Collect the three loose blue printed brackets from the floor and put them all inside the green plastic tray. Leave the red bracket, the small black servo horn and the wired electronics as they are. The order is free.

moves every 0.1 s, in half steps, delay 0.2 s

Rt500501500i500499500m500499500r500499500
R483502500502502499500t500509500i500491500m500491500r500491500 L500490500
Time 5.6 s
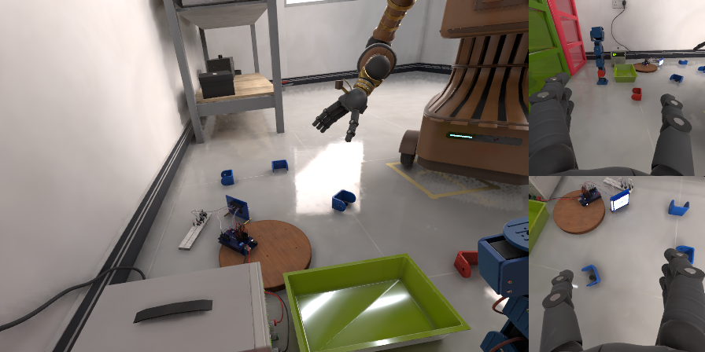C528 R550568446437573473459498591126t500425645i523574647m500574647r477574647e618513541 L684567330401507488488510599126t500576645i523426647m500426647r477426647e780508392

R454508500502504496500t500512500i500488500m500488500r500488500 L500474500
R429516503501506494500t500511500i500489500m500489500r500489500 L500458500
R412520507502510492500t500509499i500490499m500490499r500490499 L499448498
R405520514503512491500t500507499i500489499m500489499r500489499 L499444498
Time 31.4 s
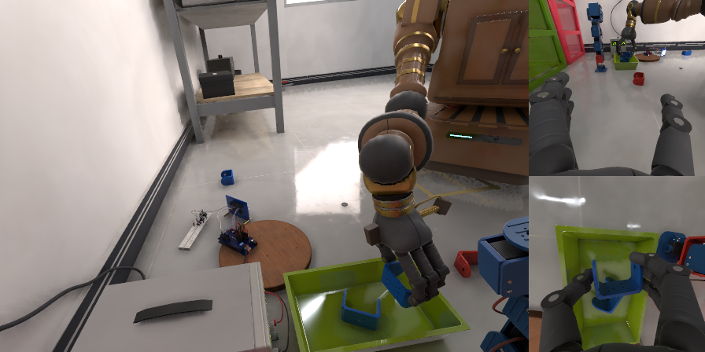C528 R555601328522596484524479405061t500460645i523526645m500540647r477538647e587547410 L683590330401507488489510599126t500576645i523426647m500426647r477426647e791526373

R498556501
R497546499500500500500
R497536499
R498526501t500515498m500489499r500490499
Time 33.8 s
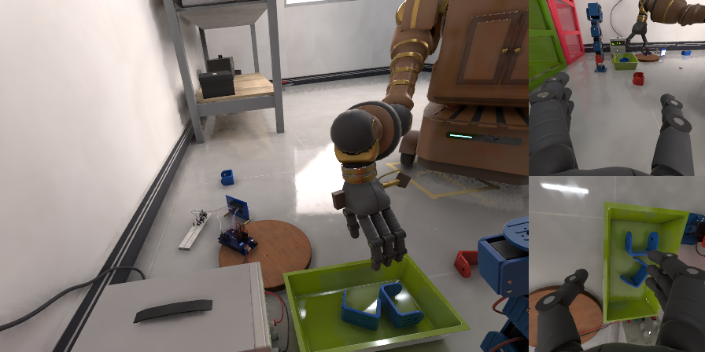C528 R539595352512598483524481405086t500447645i523551646m500551647r477551647e584560425 L683590330401507488489510599126t500576645i523426647m500426647r477426647e791526373

R441502584501502509500
R440500585501502509500
R440500585500502510500
R438502586500502510500
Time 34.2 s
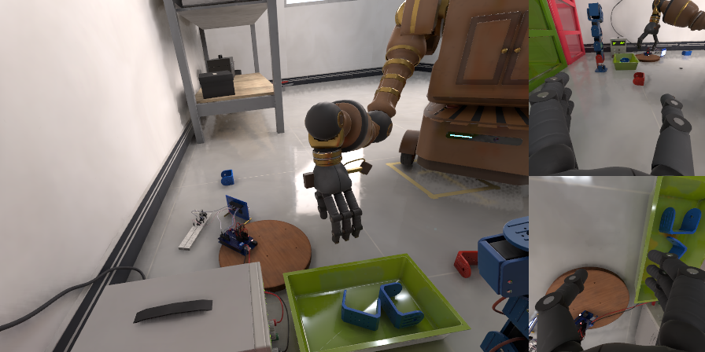C528 R525595371504598483524482405087t500447645i523551646m500551647r477551647e577566440 L684590330401507488488510599126t500576645i523426647m500426647r477426647e791526373

R437500585500502510500
R437498585500502510500
R437500585500502510500
R440502585498502508500
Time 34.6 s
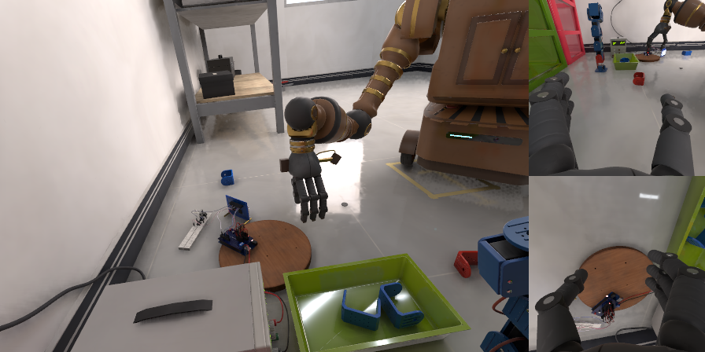C528 R511595390496598482524483404087t500447645i523551646m500551647r477551647e568567459 L684590330401507488488510599126t500576645i523426647m500426647r477426647e791526373

R441500587498502508500
R442500589500502510500
R440502590500502510500
R438504586498502511500
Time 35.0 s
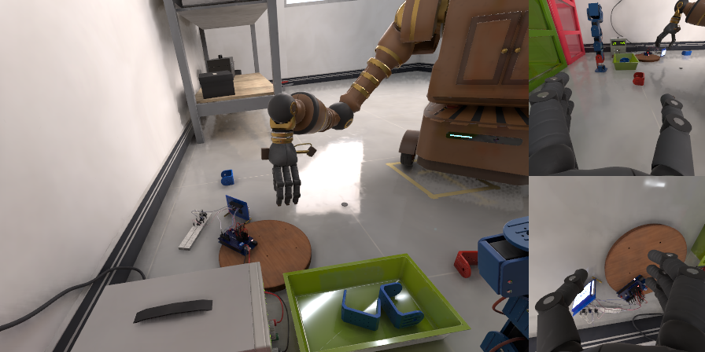C528 R500596407490598481524484404087t500447645i523551646m500551647r477551647e560563479 L683590330401507488489510599126t500576645i523426647m500426647r477426647e791526373

R438502586498504511500
R440500585500504510500
R439498588500502510500 L500500500
R440500590500502510500
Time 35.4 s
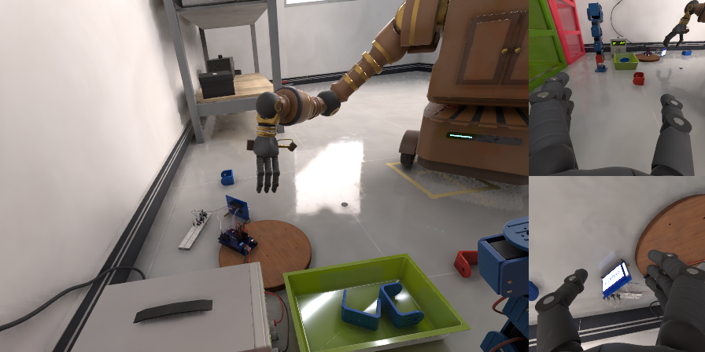C528 R486596426482596481523485404087t500447645i523551646m500551647r477551647e555554498 L684590330401507487488510599126t500576645i523426647m500426647r477426647e791526373

R443498590498502511500
R444498587498502511500
R440498585500502510500
R439502584500502510500
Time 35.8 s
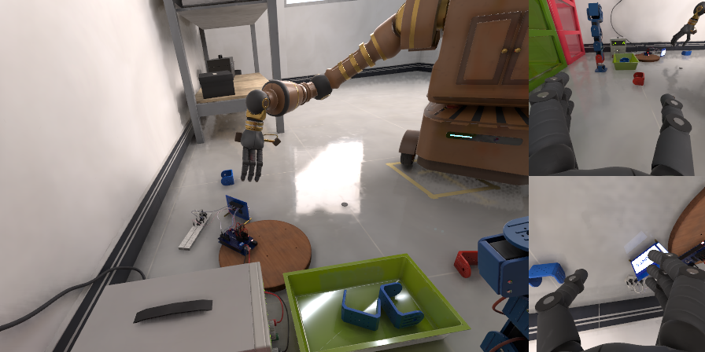C528 R473596445474595480523486404087t500447645i523551646m500551647r477551647e551540515 L683590330401507488489510599126t500576645i523426647m500426647r477426647e791526373

R440510585500502510500 L500498500
R441516587498502511500
R445524582498502511500
R450530576498502508500
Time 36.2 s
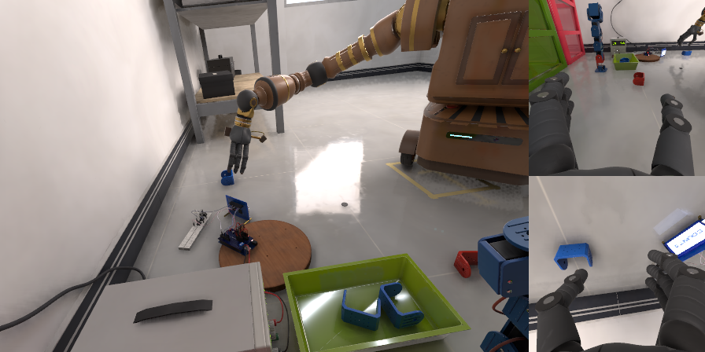C528 R457598467466592480522487403087t500447645i523551646m500551647r477551647e550531522 L683590330401507488489510599126t500576645i523426647m500426647r477426647e791526373

R464536557500502507500
R478532535500502507500
R490518514
R498506504
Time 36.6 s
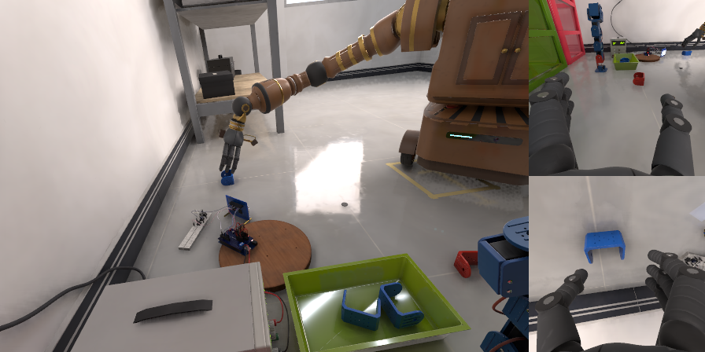C528 R450605478461590479522487403087t500447645i523551646m500551647r477551647e551533521 L683590330401507488489510599126t500576645i523426647m500426647r477426647e791526373

hold
hold
R502520499
R504540499
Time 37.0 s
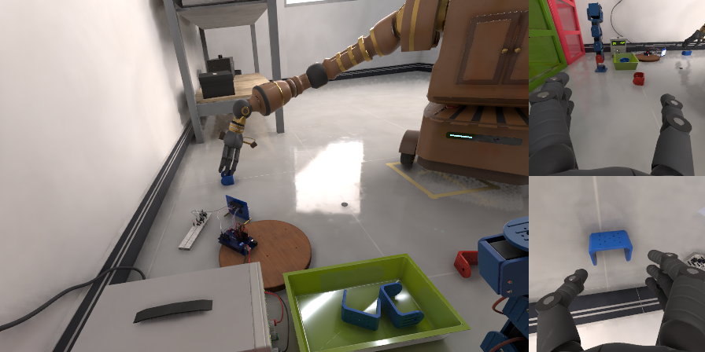C528 R450606478461590480522487403087t500447645i523551646m500551647r477551647e551534520 L683590330401507488489510599126t500576645i523426647m500426647r477426647e791526373

R504544499
R502536499t500507500i500495500m500497500r500497500 L500500500
R499530496t500515500i500487500m500489500r500489500 L500500500
R499522496t500514500r500489500
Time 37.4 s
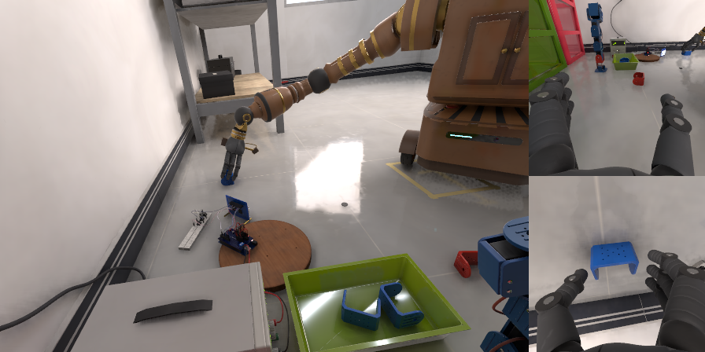C528 R451616478461590480521487403083t500449645i523550646m500550647r477550647e552540517 L683590330401507488489510599126t500576645i523426647m500426647r477426647e791526373

R499512498t500509500i500488500m500489500r500489500
Ri500495501m500489500r500489500
Rt500490500i500495500m500495500r500500499
Rt500497500i500499500m500499500r500499500
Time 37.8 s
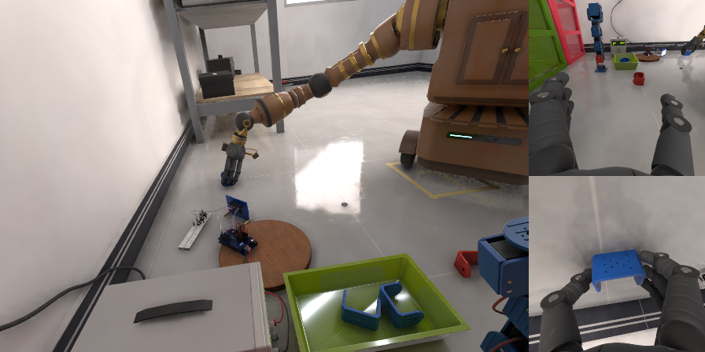C528 R451618477461590480522487403064t500458645i523538647m500540647r477540647e552542514 L683590330401507488488510599126t500576645i523426647m500426647r477426647e791526373

R501500504t500510499i500494499m500497499r500496499
Rt500525496i500487498m500487498r500486498
Rt500526495i500486498m500486498r500485498
Rt500525494i500484497m500483497r500483497
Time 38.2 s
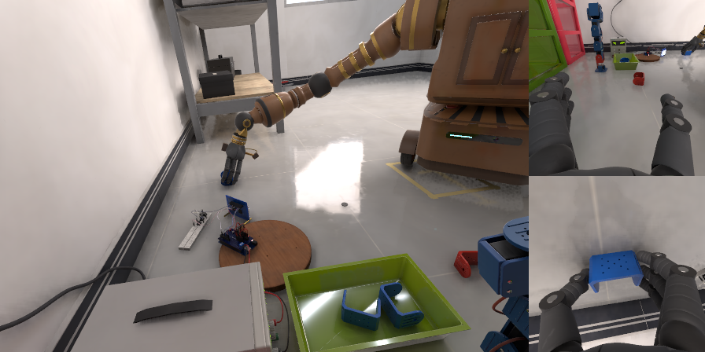C528 R451618478461590480521487403062t500458645i523535646m500538647r477538646e552542514 L683590330401507488488510599126t500576645i523426647m500426647r477426647e791526373

R500494500m500483497
R500470500
R501440497r500484498
R504416488500498500500r500485498
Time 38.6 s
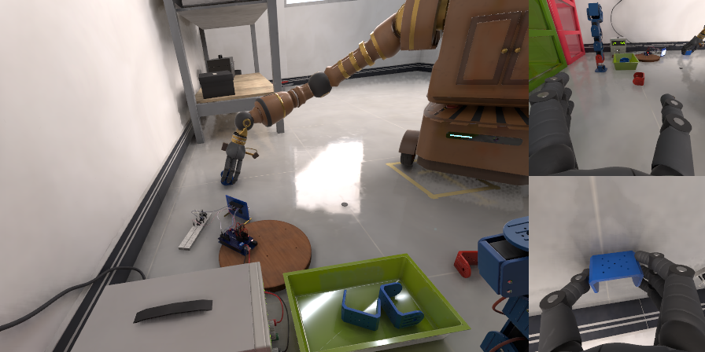C528 R451613478461590480521487403060t500458645i523533646m500536647r477536646e552540516 L683590330401507488489510599126t500576645i523426647m500426647r477426647e791526373

R510408472499496498500
R514418447499494498500
R521436425502494499500 L500500500
R527460409502494499500
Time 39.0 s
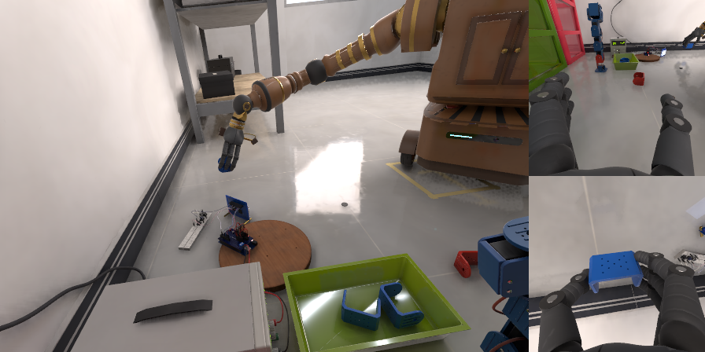C528 R453595468462590478525487404060t500458645i523533646m500536647r477536646e550529522 L684590330401507487488510599126t500576645i523426647m500426647r477426647e791526373

R532474402 L499500498
R534484401499496498500
R532484402497494499500 L500498500
R534484401498494501500t500525496i500487498m500485498r500486498
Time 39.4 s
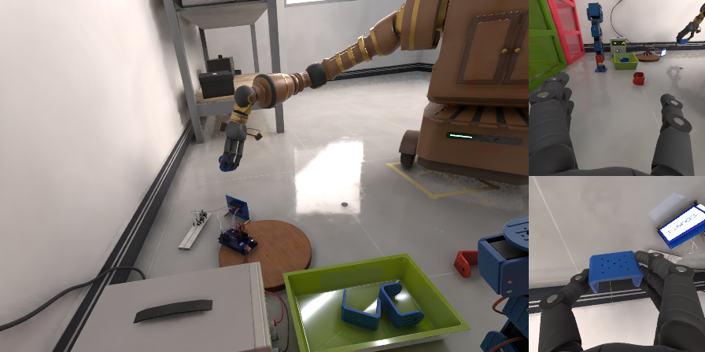C528 R459590450463590478527488405060t500458645i523533646m500536647r477536646e549537515 L684590330401507488489510599126t500576645i523426647m500426647r477426647e791526373

R537484399500494500500
R539488398500494500500
R540492397500494500500
R542496398500494500500
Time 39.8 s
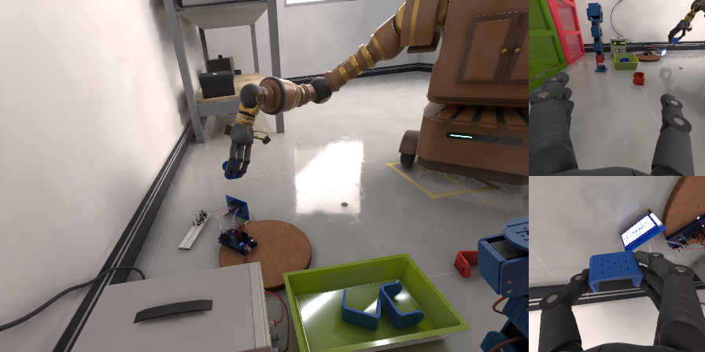C528 R467587427464590476532487406060t500457645i523533646m500536647r477536646e551549499 L683590330401507488489510599126t500576645i523426647m500426647r477426647e791526373

R540498399500494500500
R540496399500496500500 L500500500
R542494403500496500500
R543498400500494500500
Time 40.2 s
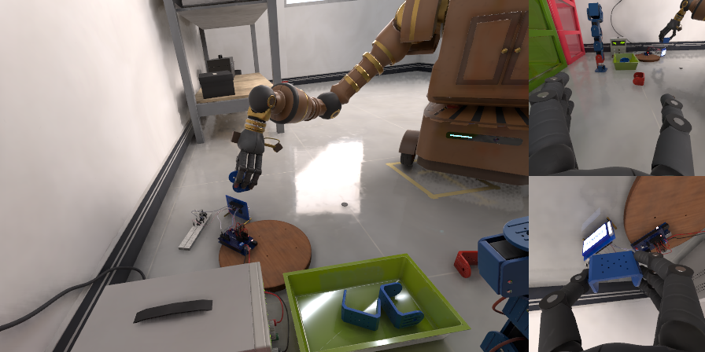C528 R478586403465590474535487407060t500457645i523532646m500535647r477536646e555558479 L683590330401507488489510599126t500576645i523426647m500426647r477426647e791526373

R542502398500494500500
R546504401500494500500
R547504402498494501500
R548506404
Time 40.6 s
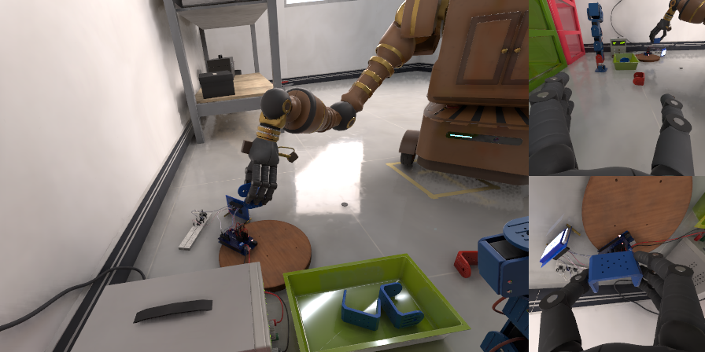C528 R488587380467590473540487409060t500457645i523532646m500535647r477536646e562562457 L684590330401507488488510599126t500576645i523426647m500426647r477426647e791526372

R546506405500496500500
R547510407500494500500
R548514411500494500500
R548514408498494501500
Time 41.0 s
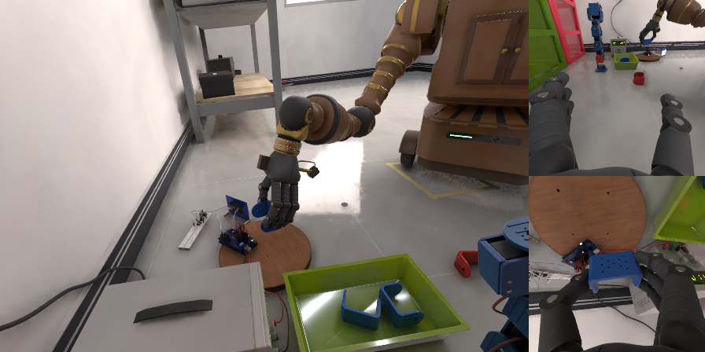C528 R498589359468590471543487411060t500457645i523532646m500536647r477536646e571561439 L684590330401507488488510599126t500576645i523426647m500426647r477426647e791526373

R549514405498496501500
R551518404500496500500
R550520407500494500500
R549524413498494501500
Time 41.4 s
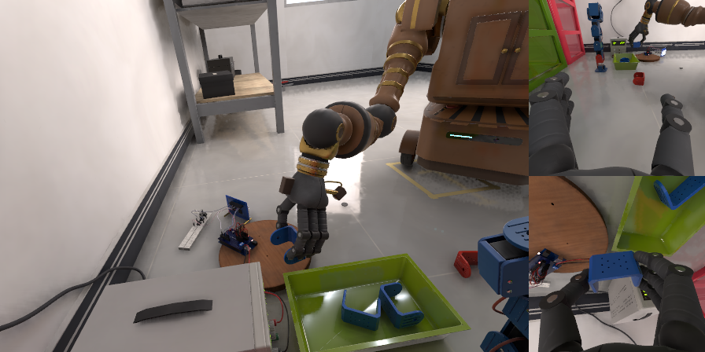C528 R509593338469590470547487412060t500457645i523532646m500536647r477536646e578556424 L683590330401507488489510599126t500576645i523426647m500426647r477426647e791526373

R546530422498496501500
R533536446
R518534470498498501500
R506522488
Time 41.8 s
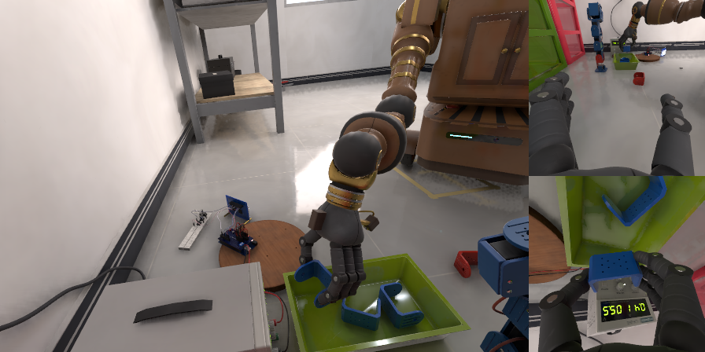C528 R518600323469590469549488414060t500457645i523532646m500536647r477536646e583548413 L684590330401507488488510599126t500576645i523426647m500426647r477426647e791526373

hold
R498500501
R498500504
hold
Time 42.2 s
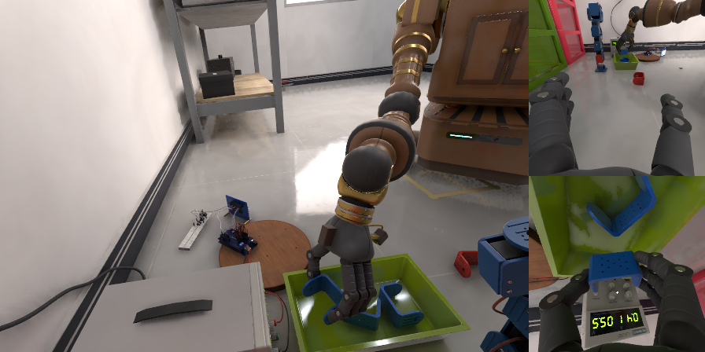C528 R518602322469590469549487414060t500457645i523532646m500536647r477536646e583548413 L683590330401507488489510599126t500576645i523426647m500426647r477426647e791526373

R500504500
R500526500
R500546500
R502550499
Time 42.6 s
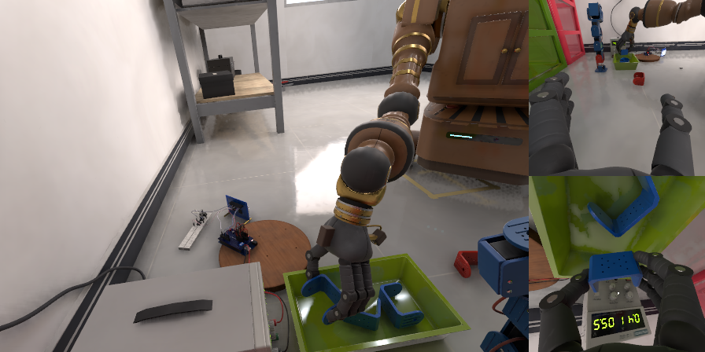C528 R518606322469590469549487414060t500457645i523532646m500536647r477536646e583548413 L683590330401507488489510599126t500576645i523426647m500426647r477426647e791526373

R502544499
R501534502
R501524502t500518497i500491498m500489498r500490499
R501514502t500506500i500497500m500496500r500497500
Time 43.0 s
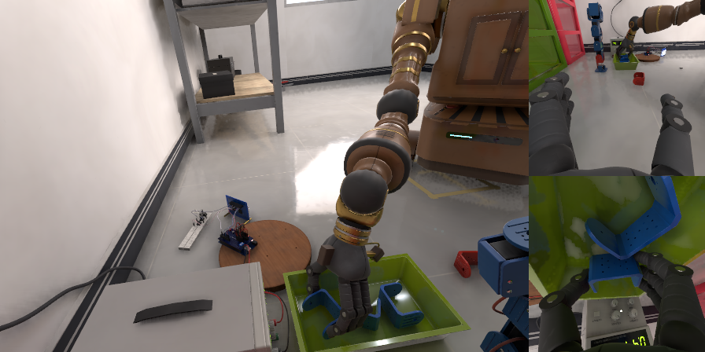C528 R518615322469590469549487414060t500457645i523532646m500536647r477536646e582546412 L683590330401507488488510599126t500576645i523426647m500426647r477426647e791526373

R500506500t500499500i500501500m500501500r500501500
Rt500498500i500502500m500502500r500502500
R500502500t500497500i500503500m500503500r500503500
R502500499t500496500i500504500m500504500r500504500
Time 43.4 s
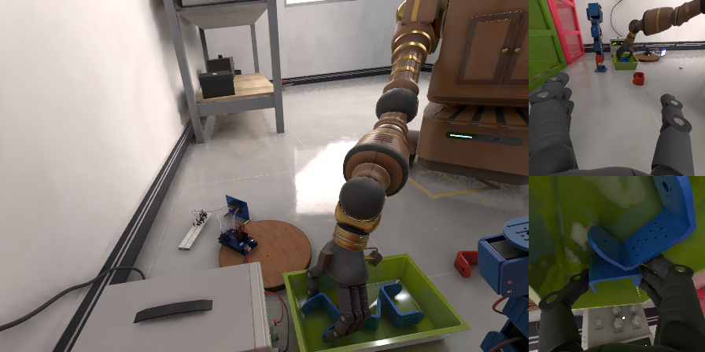C528 R518617323469590469549487414065t500455645i523534647m500538647r477538647e581545412 L683590330401507488489510599126t500576645i523426647m500426647r477426647e791526373

Rt500492500i500513500m500510500r500509500
Rt500494500
Rt500498500m500506499
Rt500502500
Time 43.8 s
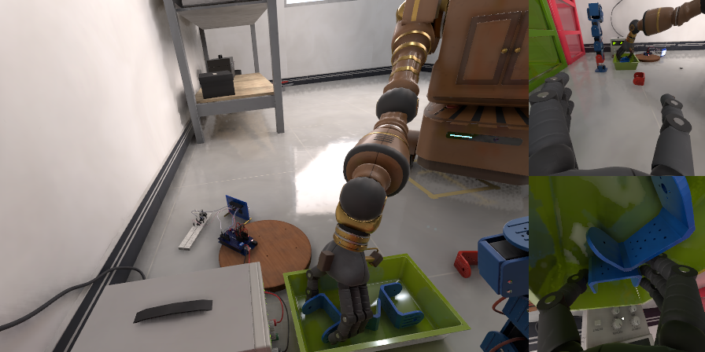C528 R518617323469590469549487414079t500449645i523545647m500546647r477545647e581545412 L684590330401507488488510599126t500576645i523426647m500426647r477426647e791526373

R498500501
R498486501
R500458500
R503432501t500493500i500507500m500507500r500508500
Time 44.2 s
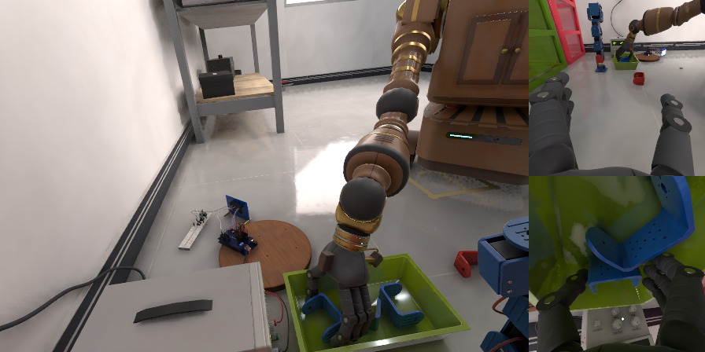C528 R518614323469590469549487414078t500451645i523547647m500547646r477546647e581546412 L684590330401507488489510599126t500576645i523426647m500426647r477426647e791526373

R506414505t500493500
R513410515
R520418530i500503500m500503500
R527430542
